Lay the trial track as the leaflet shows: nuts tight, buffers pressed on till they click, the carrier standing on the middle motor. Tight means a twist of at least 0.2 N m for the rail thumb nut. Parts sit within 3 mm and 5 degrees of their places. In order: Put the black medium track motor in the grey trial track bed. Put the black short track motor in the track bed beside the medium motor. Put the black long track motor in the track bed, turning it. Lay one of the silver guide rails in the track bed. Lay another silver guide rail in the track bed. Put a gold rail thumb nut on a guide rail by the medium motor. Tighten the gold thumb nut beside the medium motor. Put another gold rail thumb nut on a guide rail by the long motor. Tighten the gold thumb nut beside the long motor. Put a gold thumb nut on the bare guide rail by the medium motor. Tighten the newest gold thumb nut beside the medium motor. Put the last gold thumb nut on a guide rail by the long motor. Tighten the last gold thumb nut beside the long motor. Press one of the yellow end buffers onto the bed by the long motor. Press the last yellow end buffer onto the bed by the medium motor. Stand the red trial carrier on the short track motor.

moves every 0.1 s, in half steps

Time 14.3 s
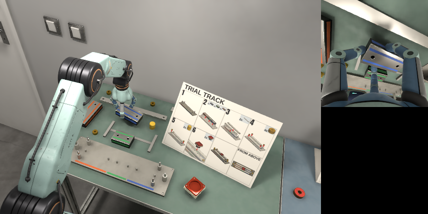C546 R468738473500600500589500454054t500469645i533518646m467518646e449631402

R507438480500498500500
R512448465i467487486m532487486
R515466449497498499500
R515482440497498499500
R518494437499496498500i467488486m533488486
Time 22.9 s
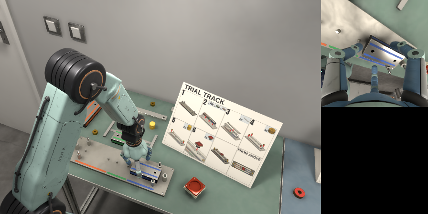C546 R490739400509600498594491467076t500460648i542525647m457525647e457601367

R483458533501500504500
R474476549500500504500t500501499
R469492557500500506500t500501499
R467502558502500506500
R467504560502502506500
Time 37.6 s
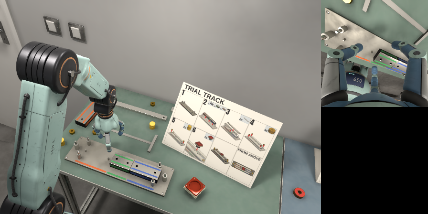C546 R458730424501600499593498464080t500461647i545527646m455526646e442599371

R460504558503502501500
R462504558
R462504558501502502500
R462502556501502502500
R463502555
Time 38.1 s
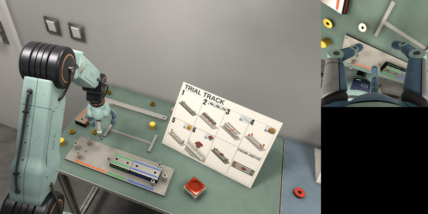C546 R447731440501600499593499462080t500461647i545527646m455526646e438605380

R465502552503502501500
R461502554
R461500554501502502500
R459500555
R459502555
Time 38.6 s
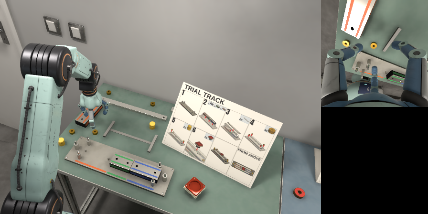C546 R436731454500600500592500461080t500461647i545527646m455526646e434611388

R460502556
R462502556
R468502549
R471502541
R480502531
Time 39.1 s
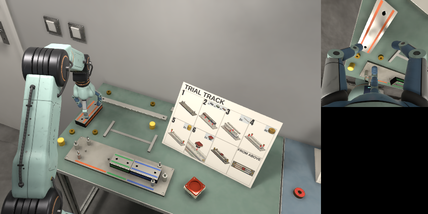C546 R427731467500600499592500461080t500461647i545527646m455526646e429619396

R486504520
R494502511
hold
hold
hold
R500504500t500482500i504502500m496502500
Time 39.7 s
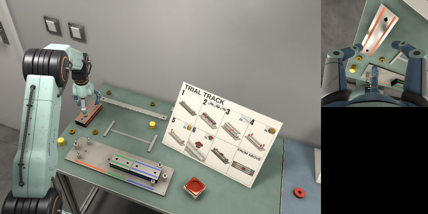C546 R426732470500600500592500461080t500461647i545527646m455526646e429621397

R500508500
R500516500
R500520500m498501500
R500520500
R500520500
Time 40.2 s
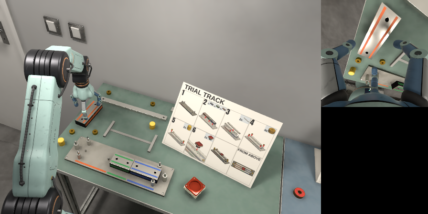C546 R426736470500600500592500461097t500443647i549529646m451528647e429623399

R500520500
R501520502
R501520502
R501522502
R500522500500502500500
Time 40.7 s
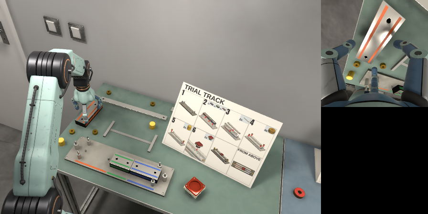C546 R426742470500600500592500461097t500443647i549529646m451528647e429626401

R500520500
R500518500
R500520500
R500520500
R500518500502500499500
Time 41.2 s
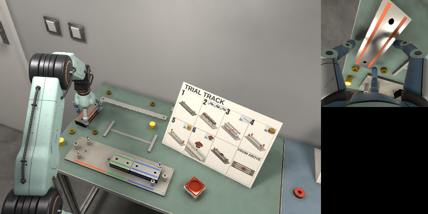C546 R426747470500600500592500460097t500443647i549529646m451528647e429629403

R502514499
R502510499
hold
R500502500
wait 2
Rt500506500i496497500m504497500
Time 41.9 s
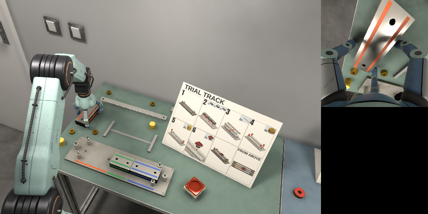C546 R426749470500600501592500460097t500443647i549529646m451528647e429630404

hold
Ri496497500m504498500
Rt500503500i495497500m505498500
Rt500504500m505498500
Rt500504500i495498500m504497500
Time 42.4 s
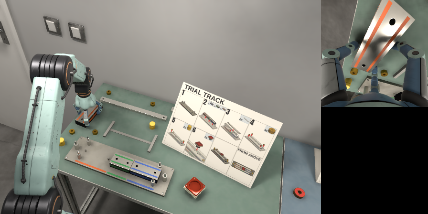C546 R426749470500600501592500460082t500451647i542524646m458525647e429630404

Rt500504500i496498500m504497500
Rt500505500i496497500m504497500
Rt500505500i496497500m504497500
Rt500500499i501500500m504497500
Rt500499500i501500500m504497500
Rt500506499i494496499m506496499
Rt500517497i481488495m518489495
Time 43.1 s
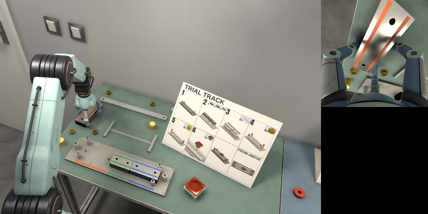C546 R426749470500600501592500460072t500454647i537522646m463522647e429630404

Rt500526494i471483490m528483490
Rt500527492i473482489m527481489
Rt500532491i480480491m520480491
Ri489480494m512480493
Rt500530491i491479494m510479493
Ri492478494m509478493
R498498501
R498496501i493478494m508477493
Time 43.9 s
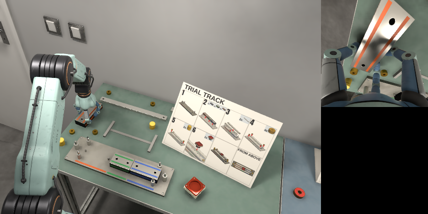C546 R426749470500600501592500460054t500455646i522520644m478520644e429630404

R498492501
R500488500i495477494m507477493
R500484500
R500482500i496477494m505477494
R500480500
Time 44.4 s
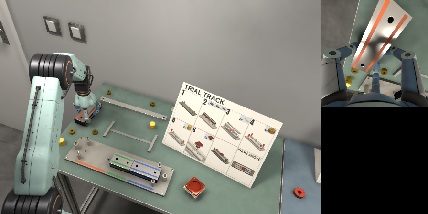C546 R426747470500600500592500460054t500453647i523518644m478519644e428629403

R500480500i496478494m502477495
R502480499
Ri497477494m501477495
hold
hold
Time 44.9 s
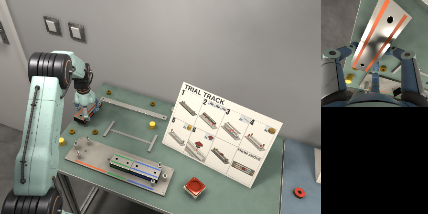C546 R426745470500600500592500460054t500452647i523517645m478517644e429627402

hold
R499490498
R499484498
R501478497503500501500
R500474496
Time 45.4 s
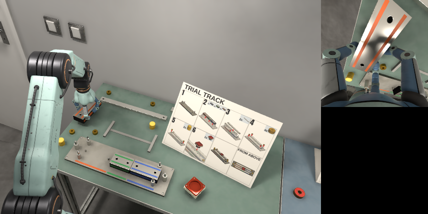C546 R426742469500600501592500460054t500452647i523517645m478517644e429626401

R502468495
R504464494500496500500
R506460493501484502500
R505458492501474502500
R505462485503470501500
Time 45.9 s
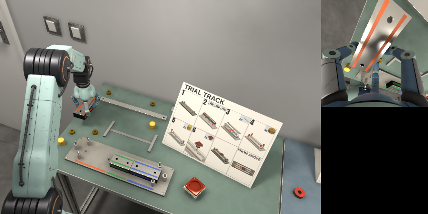C546 R428733468499600500596501473054t500452647i523517645m478517644e429620397

R507466480503468501500
R512470476501468502500i498478494m502479495
R517476472500468500500
R518482469502468499500
R519490467503468501500
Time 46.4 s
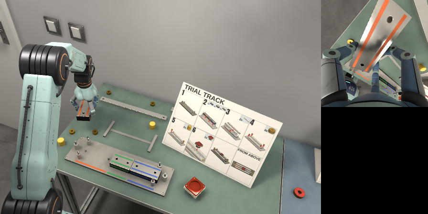C546 R431728460499600501600501503054t500452647i523517645m478517644e431613391

R519494465501468502500
R519496465501468502500
R519496465501470502500
R519496465501470502500
R519496467501468502500
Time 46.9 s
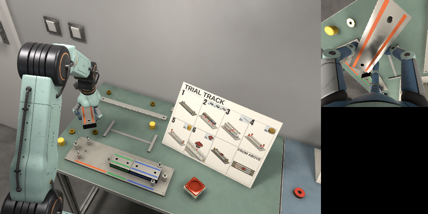C546 R436728451498600501594502533054t500452647i523517645m478517644e434608385

R521496466501468502500
R521498466501470502500
R519498467501468502500
R519496467501468502500
R520496464503468501500
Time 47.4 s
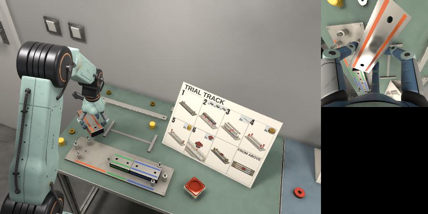C546 R442728442497600501580502560054t500452647i523517645m478517644e437605381

R520496464503468501500
R519496465501470502500
R519496467501470502500
R519496467501468502500t500534490i499479494
R519496467501468502500
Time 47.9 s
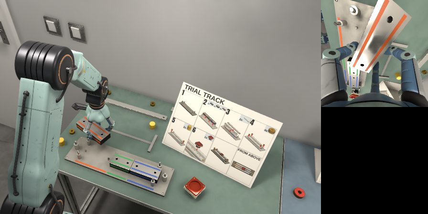C546 R447728433496600501559502581054t500452647i523517645m478517644e439601375

R519496465501468502500
R517498466501470502500
R515500466501470502500
R512500465501476502500
R509504467501486502500
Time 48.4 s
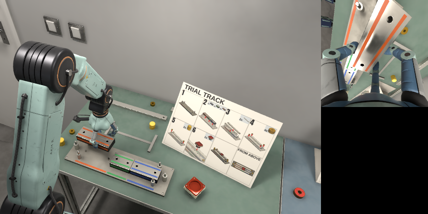C546 R452729423495600501536501593054t500452647i523517645m478517644e441599371

R502506471
R496506478498498501500
R495504487
R497502493
R499498496
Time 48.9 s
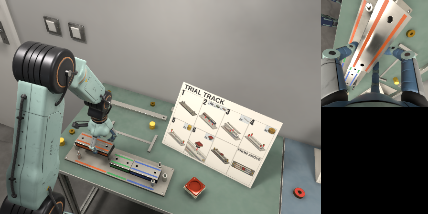C546 R451732419495600501534501594054t500452647i523517645m478517644e441598370

hold
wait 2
R501498497
R500502496
R500504494
R500504494
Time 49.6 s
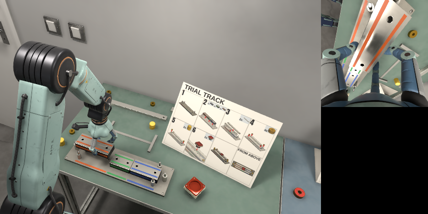C546 R451733418495600500534501594054t500452647i523517645m478517644e441599370

R501506497
R500506500
R500506500
R500506500
R500508500
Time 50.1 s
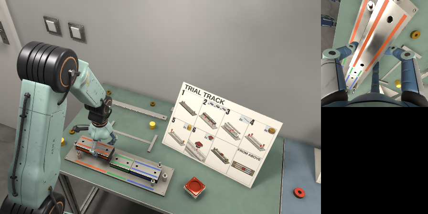C546 R451736418495600500534501594054t500452647i523517645m478517644e442600372

R500508500
R499508498
R499508498
R500506500
R501506502
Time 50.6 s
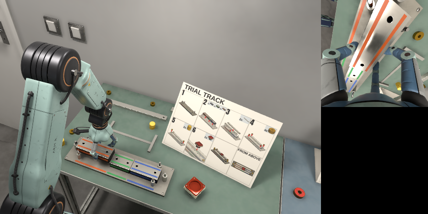C546 R451739418495600500534501594054t500452647i523517645m478517644e443602375

R500506500
R501508497
R501508497
R500504500
R500502500
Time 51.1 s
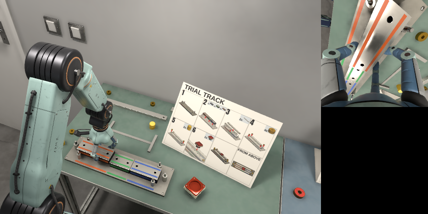C546 R451742418495600500534501594054t500452647i523517645m478517644e443603377

R500502500
R500502500
R500502500
R499502498
R499502498
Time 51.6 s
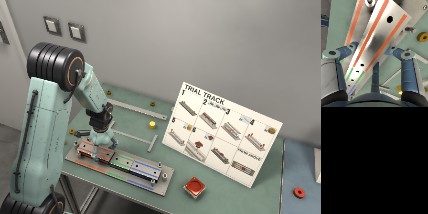C546 R451744418495600501534501594054t500452647i523517645m478517644e444604378

R499502498
R500504500
R500502500
R500502500
R499500498
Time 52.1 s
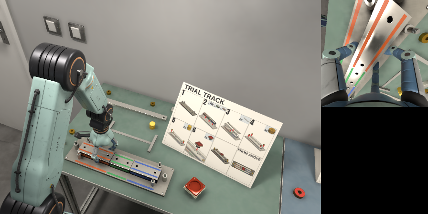C546 R451746418495600500534501594054t500452647i523517645m478517644e444606380

R499502498
R499502498
R501502497
hold
R500496500
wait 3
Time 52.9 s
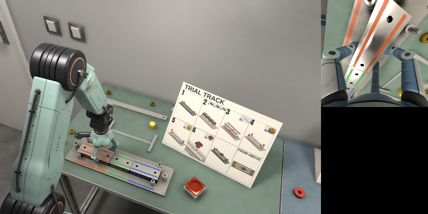C546 R451746418495600501534501594054t500452647i523517644m478517644e444606380

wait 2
Rt500515498i503493499m497493499
Rt500482499i510506500m490506500
Rt500478498i510506501
Rt500479497i511506501m489506501
R499504498500500500500t500496499i512506500m488506500
Rt500508501i510504500m488504501
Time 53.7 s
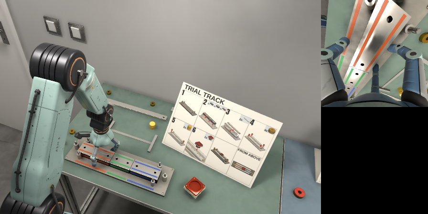C546 R451746418495600501534501594087t500431645i536524645m466524644e444606380

Rt500510502i507501501m492502502
Rt500507501m496499502
Ri501499501
hold
Rt500501500
hold
R500498500
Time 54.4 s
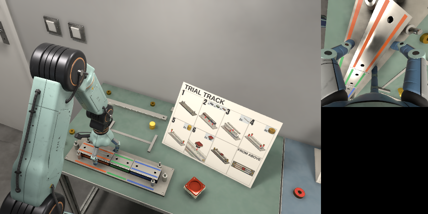C546 R451746418495600500534501594089t500442646i543525646m457525646e444606380

R500492500
R500482500
R503470501
R503460503
R503450507
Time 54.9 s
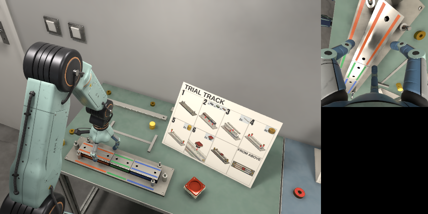C546 R452739418495600501534501594088t500442646i543525646m457525646e443602376

R507446517
R512458532499500498500
R518472547
R521488559499498498500
R522500562
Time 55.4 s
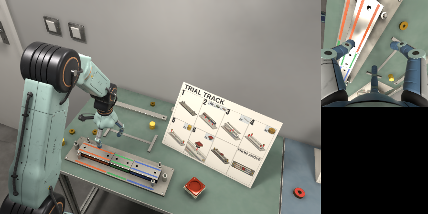C546 R456731430496600500534501594088t500442646i543525646m457525646e443601374

R521508560499500498500
R521508559
R523506560501500497500
R523504560
R521504560501498497500
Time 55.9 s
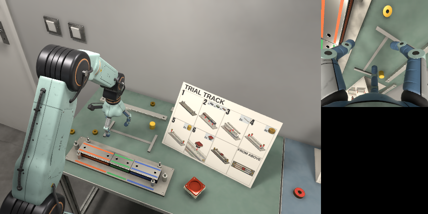C546 R462732446497600500534501594088t500442646i543525646m457525646e446609384

R519506561
R518506562
R519504561501500497500
R519504559
R521504559
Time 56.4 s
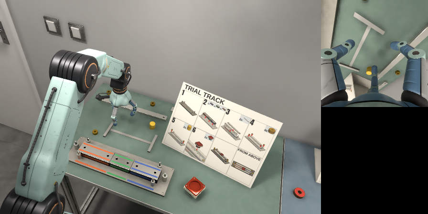C546 R467734462499600500533501594088t500442646i543525646m457525646e448620394

R521504560501500497500
R523504560
R521506559
R521506559502498499500
R521506559
